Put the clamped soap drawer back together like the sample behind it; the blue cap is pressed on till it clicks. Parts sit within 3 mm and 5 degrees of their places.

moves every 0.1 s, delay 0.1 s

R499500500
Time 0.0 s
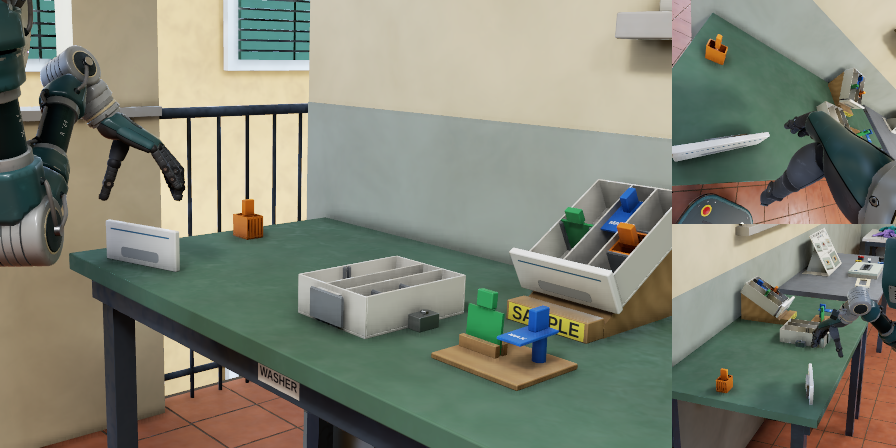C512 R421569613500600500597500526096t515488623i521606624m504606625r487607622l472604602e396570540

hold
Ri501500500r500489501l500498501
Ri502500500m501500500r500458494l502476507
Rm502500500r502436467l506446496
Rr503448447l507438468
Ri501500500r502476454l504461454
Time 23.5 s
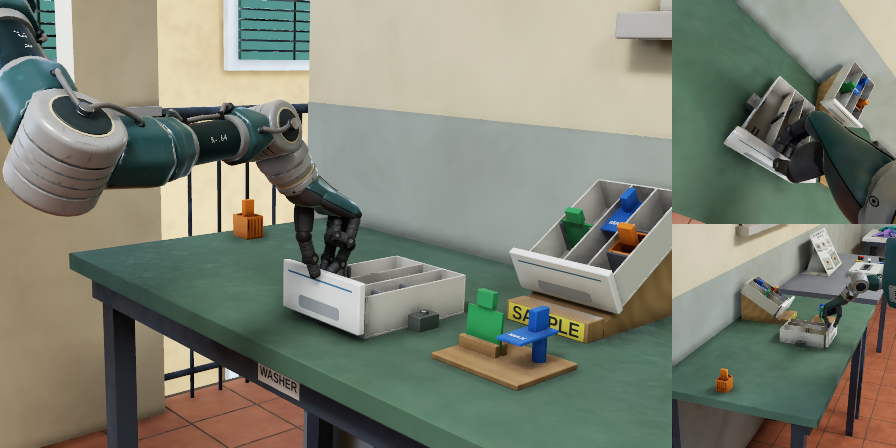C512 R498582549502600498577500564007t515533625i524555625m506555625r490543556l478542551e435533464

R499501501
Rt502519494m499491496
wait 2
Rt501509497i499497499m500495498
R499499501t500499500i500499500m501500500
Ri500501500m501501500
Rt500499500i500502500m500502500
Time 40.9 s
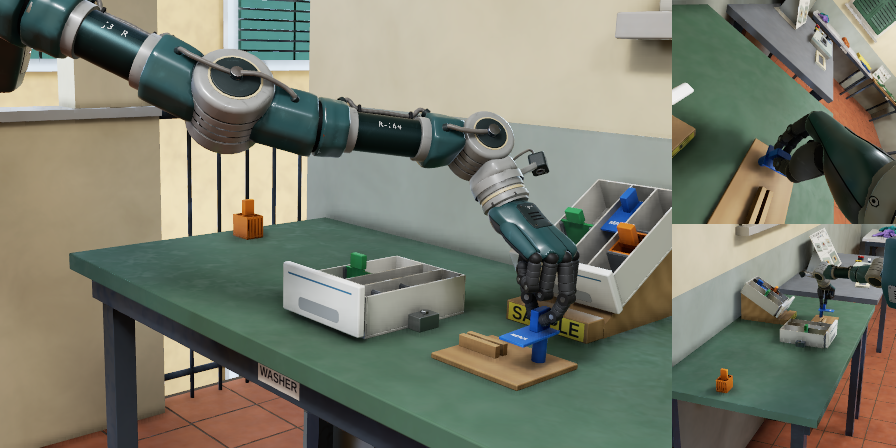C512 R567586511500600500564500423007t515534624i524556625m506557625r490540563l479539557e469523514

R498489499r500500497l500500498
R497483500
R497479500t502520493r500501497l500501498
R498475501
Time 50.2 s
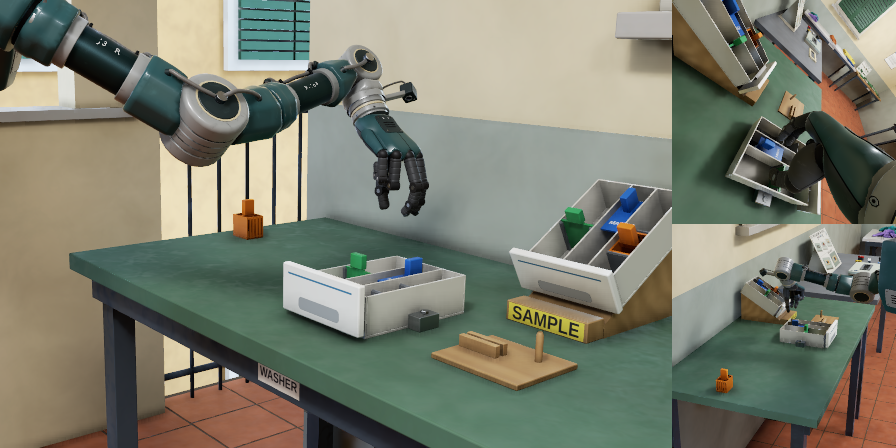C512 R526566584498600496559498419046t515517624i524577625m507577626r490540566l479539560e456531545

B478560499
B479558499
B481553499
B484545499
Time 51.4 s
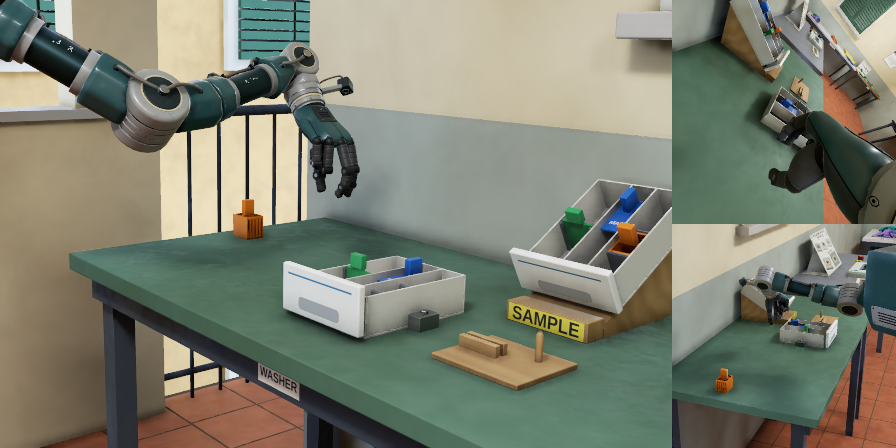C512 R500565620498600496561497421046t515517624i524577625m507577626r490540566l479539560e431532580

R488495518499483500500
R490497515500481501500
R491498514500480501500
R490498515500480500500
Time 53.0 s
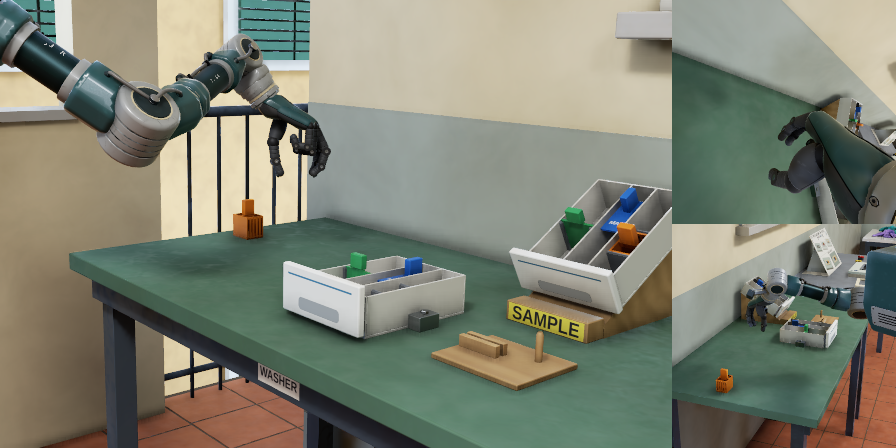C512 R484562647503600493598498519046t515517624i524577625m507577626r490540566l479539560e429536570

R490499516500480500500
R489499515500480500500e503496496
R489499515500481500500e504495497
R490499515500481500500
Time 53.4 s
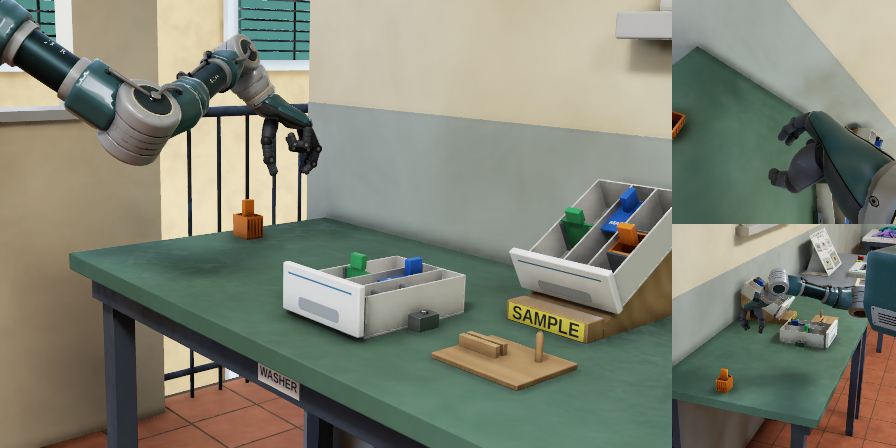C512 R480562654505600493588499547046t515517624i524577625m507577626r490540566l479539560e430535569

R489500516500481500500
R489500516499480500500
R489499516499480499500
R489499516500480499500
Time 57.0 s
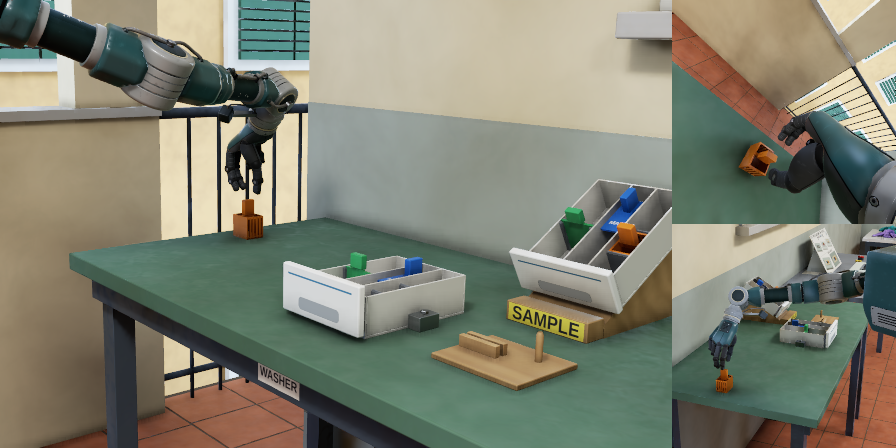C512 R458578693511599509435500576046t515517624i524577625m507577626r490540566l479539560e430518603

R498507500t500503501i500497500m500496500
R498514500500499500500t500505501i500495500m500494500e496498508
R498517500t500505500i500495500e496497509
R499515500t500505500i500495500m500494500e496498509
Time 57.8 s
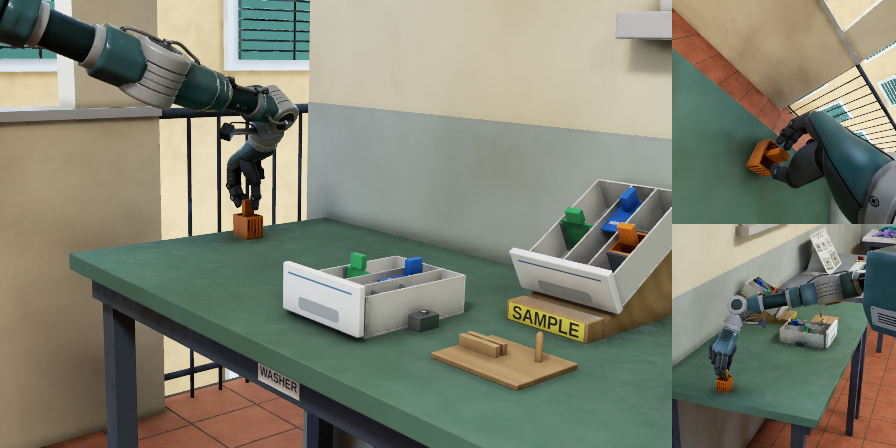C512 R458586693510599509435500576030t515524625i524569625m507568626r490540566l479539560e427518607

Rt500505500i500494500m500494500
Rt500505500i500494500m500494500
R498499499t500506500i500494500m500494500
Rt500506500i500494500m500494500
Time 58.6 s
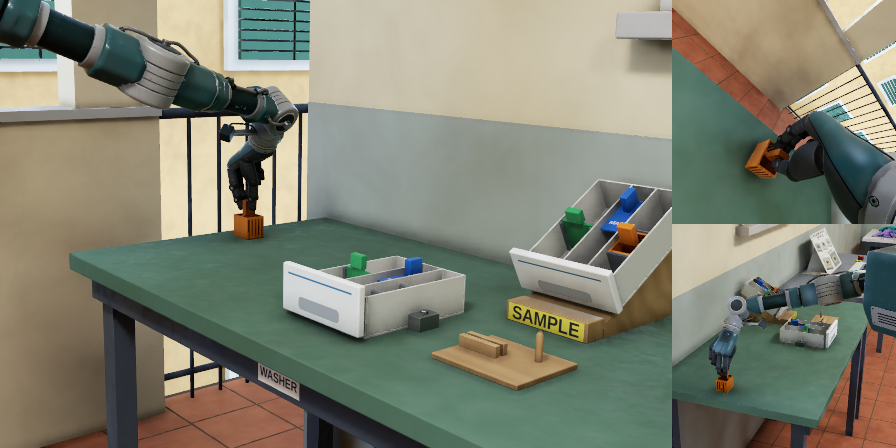C512 R458586693510599509435500576009t515532626i524556626m507555627r490540566l479539560e427519607

Rt502521492i498492496m499492495l501500497
Rt502520493i498492497r500500497
Ri498491497m499490495r500500497l501501497
Rt501518494
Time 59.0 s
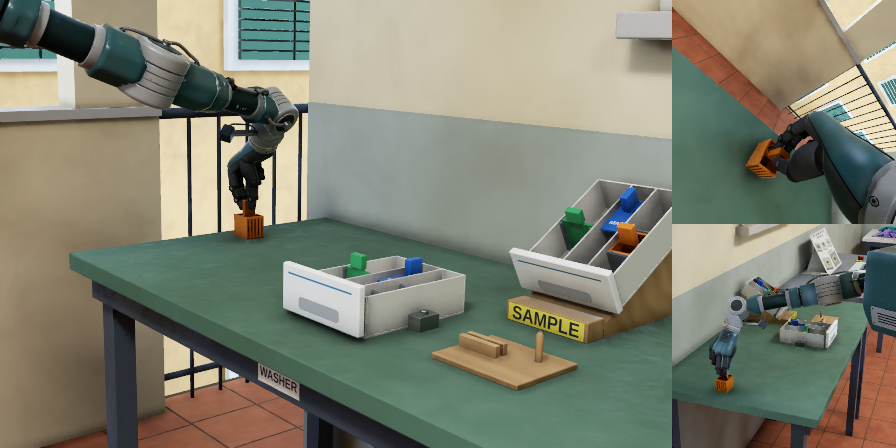C512 R458587693510599509435500576007t515535624i524557625m506556626r490540563l479539557e427519607

Rr500500497
R498495499r500500497l500500498
R498490499
R499479498500502500500
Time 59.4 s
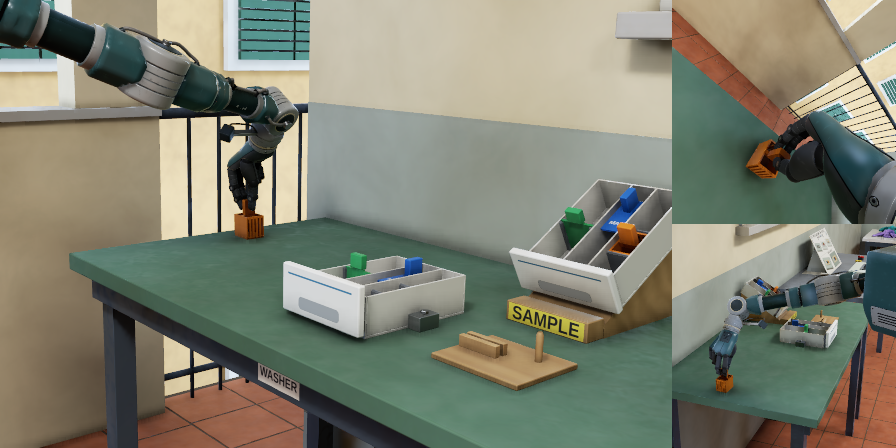C512 R458586693510599509435500576007t515534625i523557626m505556626r490540560l479540554e428519607

R501470496500504500500r500501498l500501498
R505463488501508499500
R509462480501511499500e523485461
R513465470501513500500r499501499l500501499e523483455
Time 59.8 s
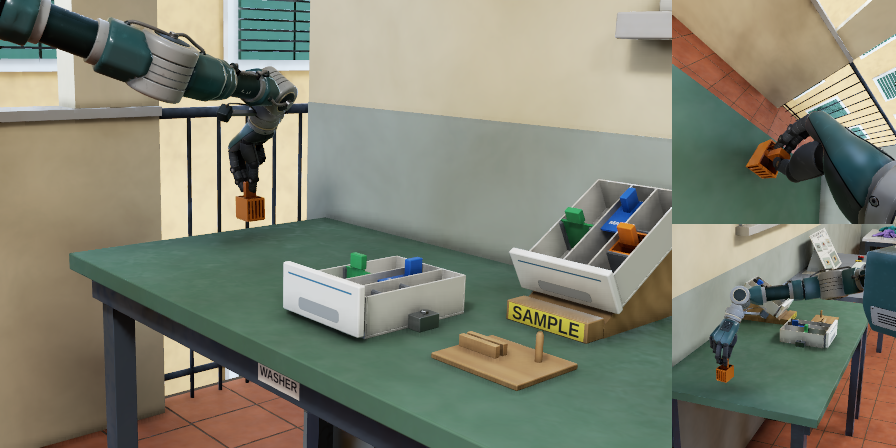C512 R459575691512599509439500580007t515534625i523557626m505556626r491541557l479541552e433515598

R516471464500514500500
R520479458500515499500
R523484455501516499500t501519494m500491496r500502499
R524490451501516499500
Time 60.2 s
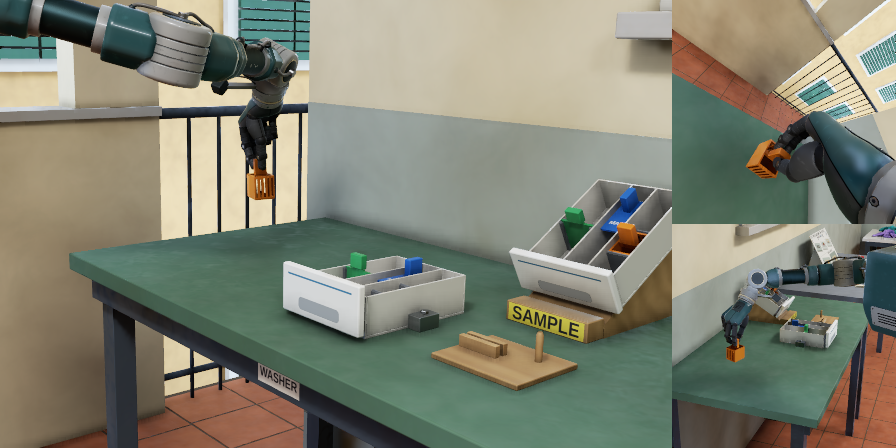C512 R466563677515599507457500590007t515534625i523557626m505556626r490541557l478542551e441509578

R525493450500516499500e503493453
R524496451500516499500e500492455
R524498452500516499500e497494458
R523501452500516499500e494498460
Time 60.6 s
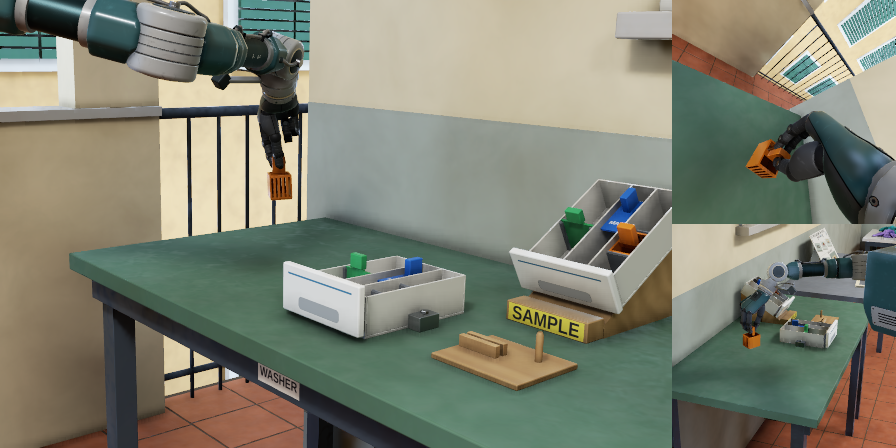C512 R475560658517598504476500597007t515535625i523557626m506556626r490543556l478542551e442506556

R523502452500516499500e492497461
R523502451499516499500e491496464
R523500452499516499500e490497467
R523500452499516499500e489497469
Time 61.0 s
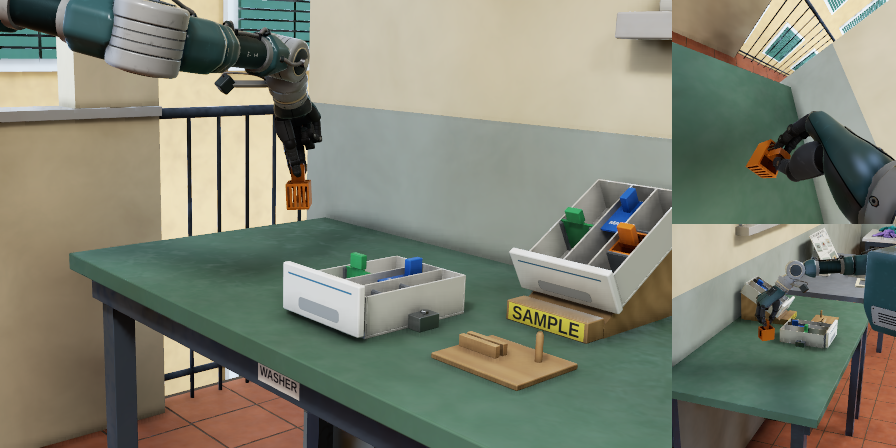C512 R486560634519598500503500600007t515535625i523557626m506556626r490543556l478542551e439504539

R523501452500516499500e489496471
R525500452499516498500t500518493m500490495e489495474
R525500452499516498500e489496477
R526499453499516498500e490495480
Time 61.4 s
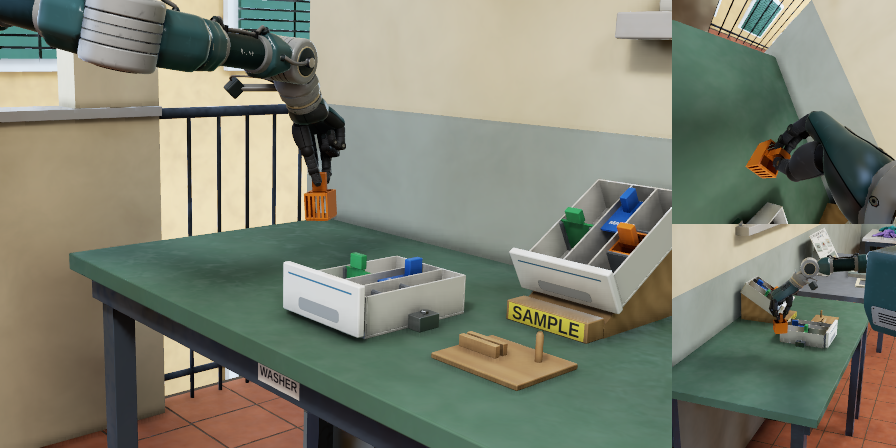C512 R496561613520598495526500597007t515535625i523557626m506556626r490543556l478542551e434503527

R525499452499516499500
R524498452499516499500
R523498451499516499500
R524501451499516498500
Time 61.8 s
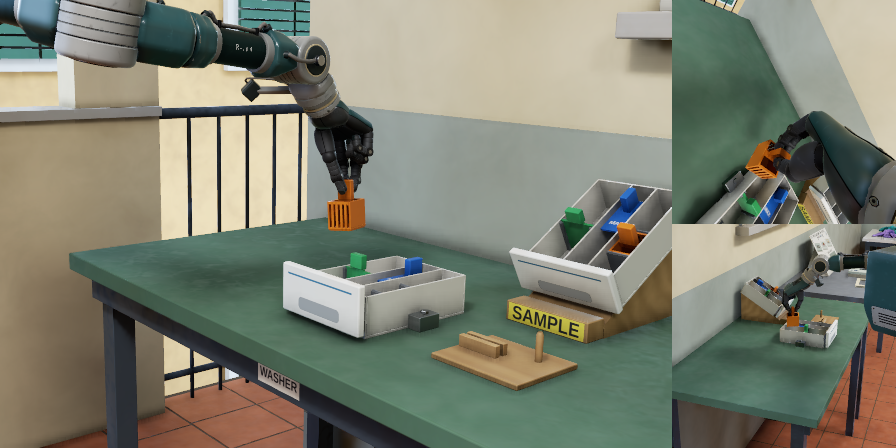C512 R507560592520597489548500588007t515535624i523557626m507556626r490543556l478542551e429501519

R525502452499516498500
R525504453499516499500
R523506454499515499500e498498497
R519510459499512499500
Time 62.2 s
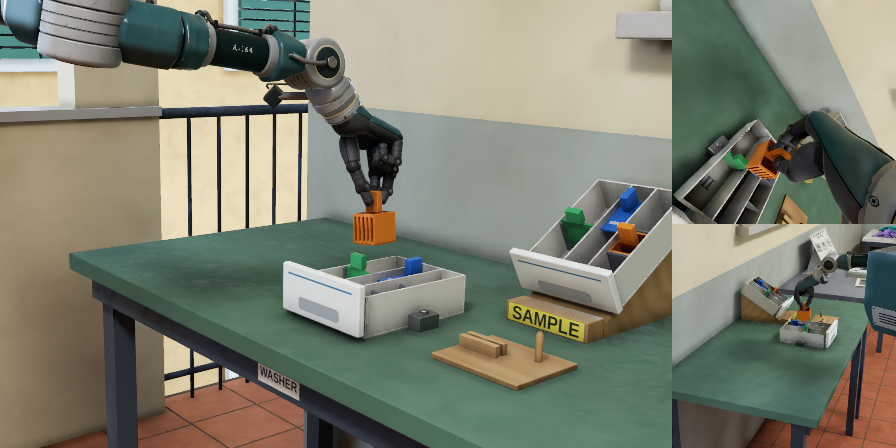C512 R518561571518597484567500574007t515535624i523557626m507556626r490543556l478542551e426501515

R514511467499510499500
R508514479
R504514489499502499500
R501509497
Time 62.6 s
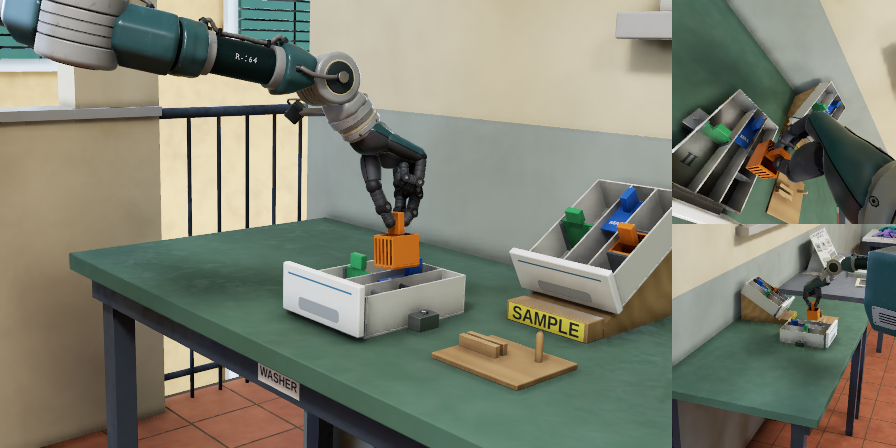C512 R524567556516597481577500564007t514535624i523557626m507556626r490543556l478542551e426502515

hold
hold
hold
hold
hold
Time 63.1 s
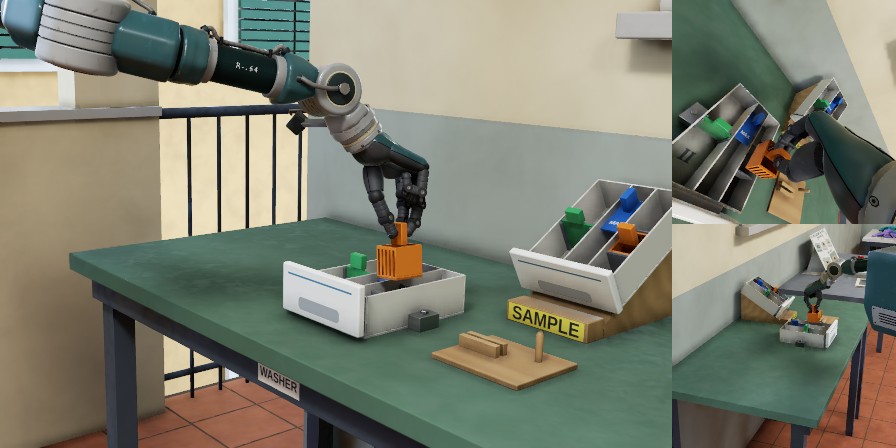C512 R525569555517597480577500564007t514535624i523557626m507556626r490543556l478542551e426503515

hold
R498499502
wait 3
R496499501502498500500
R494500501503496499500
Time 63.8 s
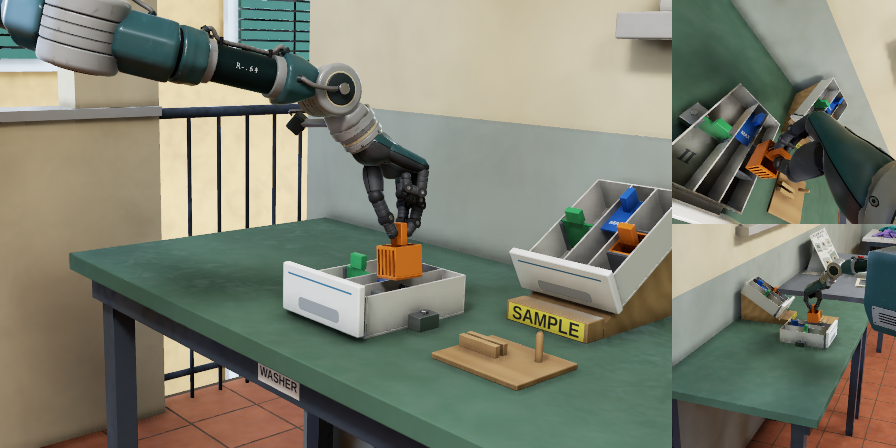C512 R525569555517597480577500564007t514535624i523557626m507556626r490543556l478542551e426503515

R495502500502497499500
R497504501
R498505502
R498505502
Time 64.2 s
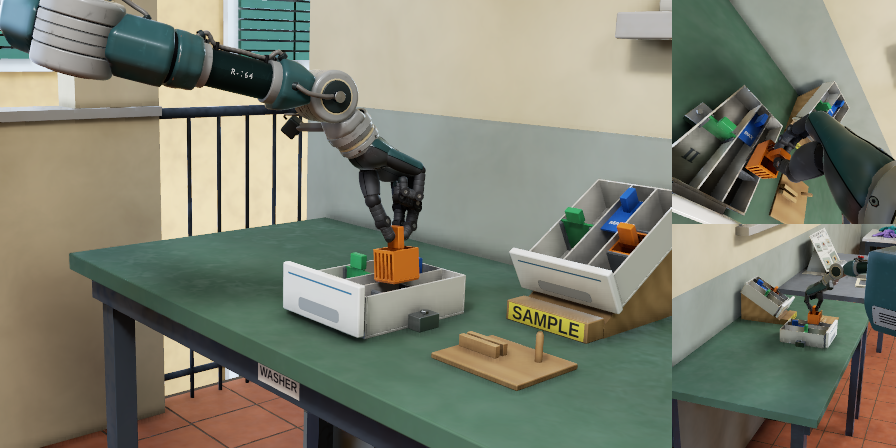C512 R524571555518597483574498567007t514535624i523557626m507556626r490543556l478542551e425504514

R497503502
R496501502
R496501502
R497503501501500500500
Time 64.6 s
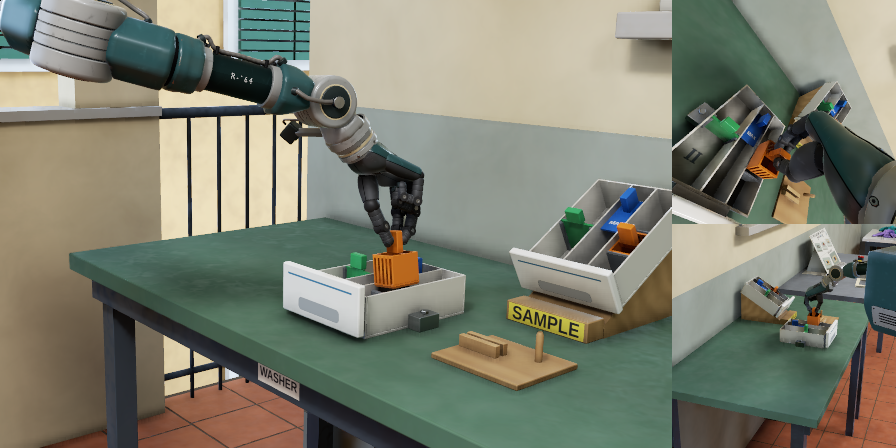C512 R523572556518597483574498567007t514535624i523557626m507556626r490543556l478542551e425505514

R500505499504500503500t502518494i499491497
R504506496507500506500
R504506496507500506500
R501505497505500504500
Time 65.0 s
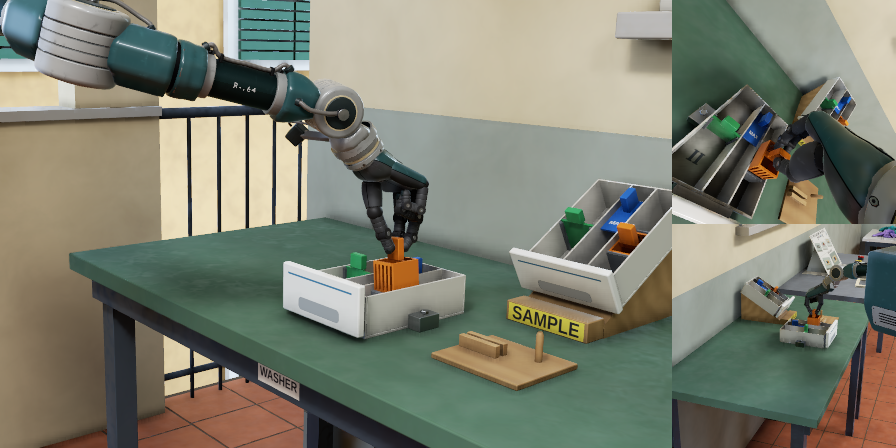C512 R524575555513599490575497567007t515534625i524556626m507556626r490543556l478542551e426507516

hold
R498499500
hold
R499499501
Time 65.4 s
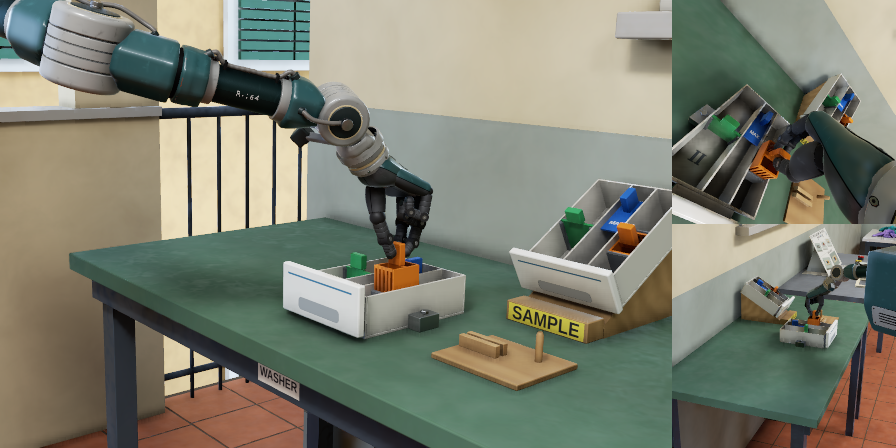C512 R524576554510599493575497567007t515534625i524556626m507556626r490543556l478542551e426508517

hold
hold
R499505500501500501500
R499511500502499502500
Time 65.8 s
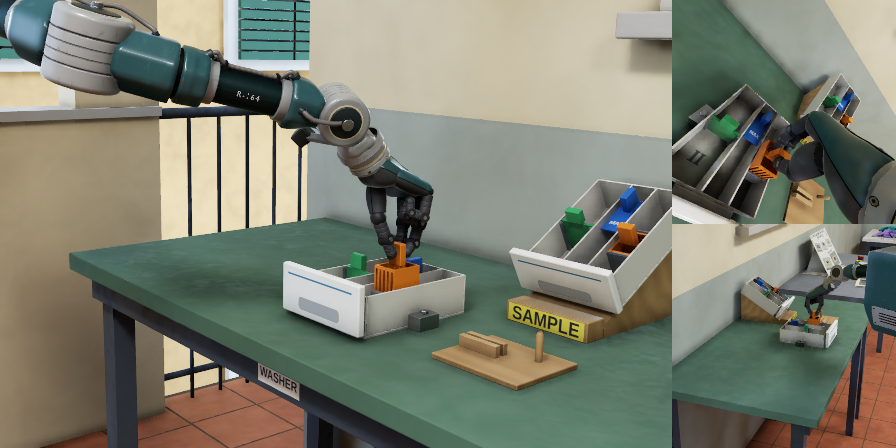C512 R525576554510599493575497567007t515534625i524556626m507556626r490543556l478542551e426508518

R499516500
R499515501500500500500
R498513501
R498510501
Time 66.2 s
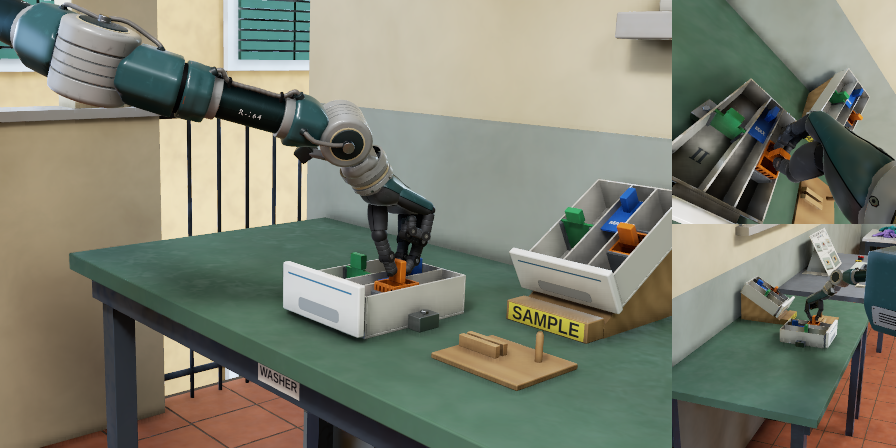C512 R525583554509599495574497567007t515534625i524556626m507556626r490543556l478542551e427512521

R498506501
R499503501
R499500501
hold
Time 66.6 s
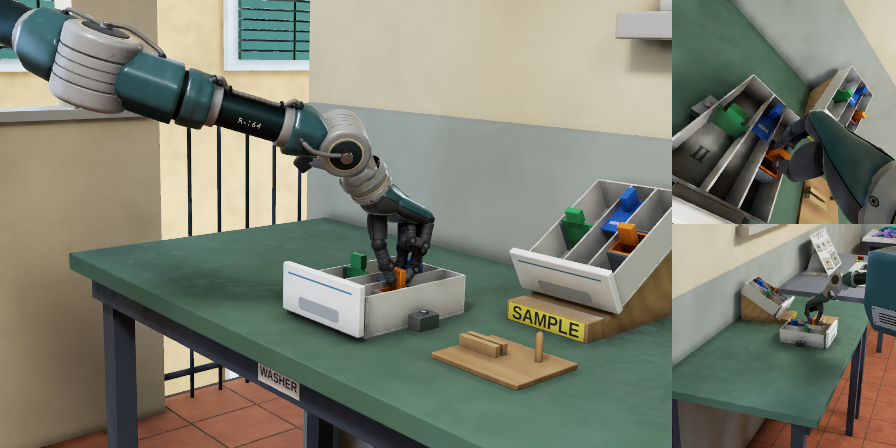C512 R525586554509599495574497567007t515534625i524556626m507556626r490543556l478542551e428514522

hold
Rt501514496i499494498m499493497
R498499500t500505499i500498499m500498499
Rt500499500i500501500m500501500
Rt500499500i500501500m500501500
Rt500498500i500502500m500502500
R498498501t500498500i500503500m500502500
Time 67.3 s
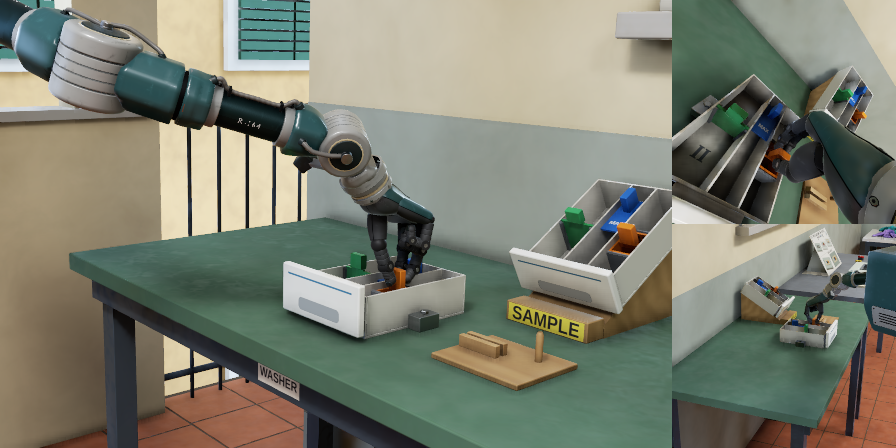C512 R525586554509599495574497567011t515532625i524558626m506557626r490543556l478542551e428514522

R498494501t500495500i500507500m500507500r500499501l500499501
R498490501t500491500i499511500m500512500r500499502
R497485500t500487500i500515500m500516500r500498506l500498505
R496481500t500484499i500517499m500517499r500499504e500489494
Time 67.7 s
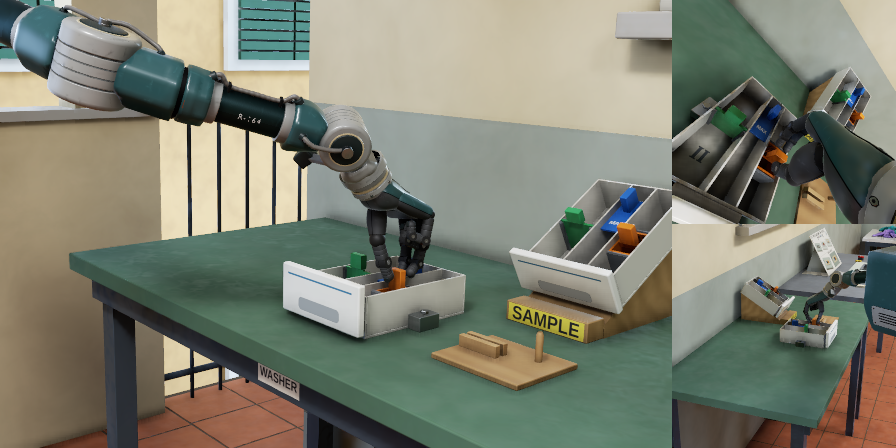C512 R525583554509599495574497567026t515525625i524566626m506566626r490542557l478541552e427513521

R494471500t500483499i500517499m500517499r500497504e498484489
R491463500t500485500i500515500m500515500r500498503l501499503e494481484
R485459497t500491500m500510500r500499503l501499503
R482459496r500500502
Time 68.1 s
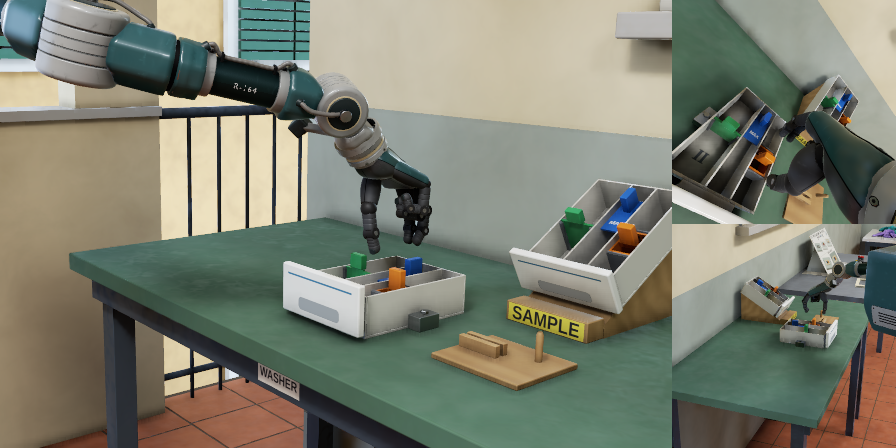C512 R523571553509599494574497567065t515506625i524587625m507586625r490539563l478539557e425506516

R482466496r500500502
R486476498r500501501l500500501
R492487500r500501501
Rr500501501l500501501
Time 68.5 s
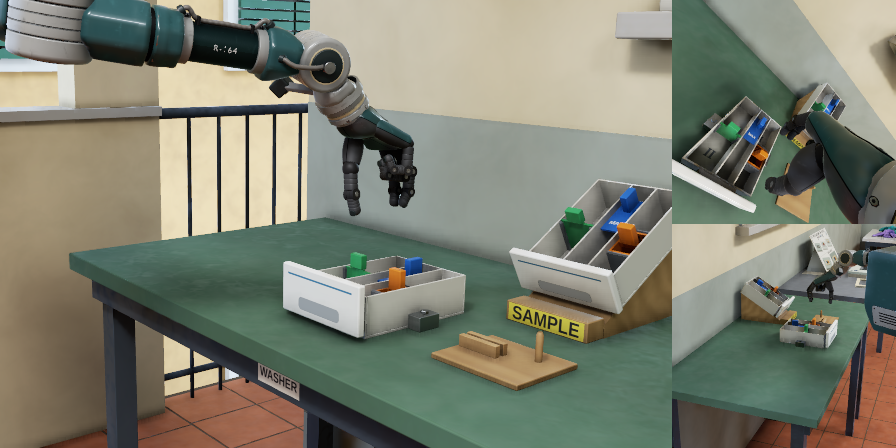C512 R516559552509599495574497567070t515504625i524589626m507589625r490540565l479538559e420500507

hold
hold
hold
hold
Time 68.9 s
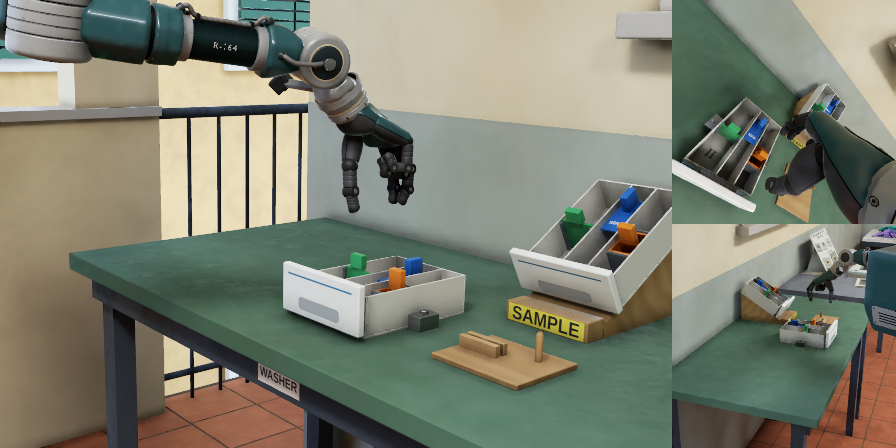C512 R516558552509599495574497567070t515504624i524589626m507589625r490540566l479539559e420500507

hold
hold
hold
hold
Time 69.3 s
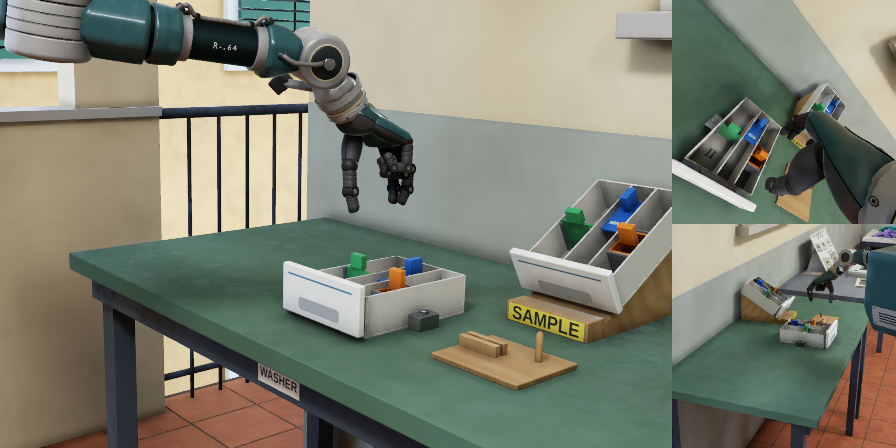C512 R516558552509599495574497567070t515504624i524589626m507589625r490540566l479539560e420500507

hold
hold
hold
hold
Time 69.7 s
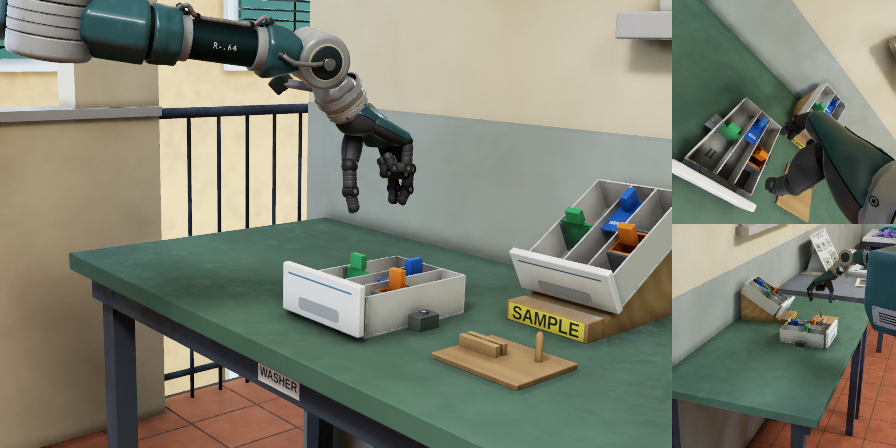C512 R516558552509599495574497567070t515504624i524589626m507589625r490540566l479539560e420500507

done
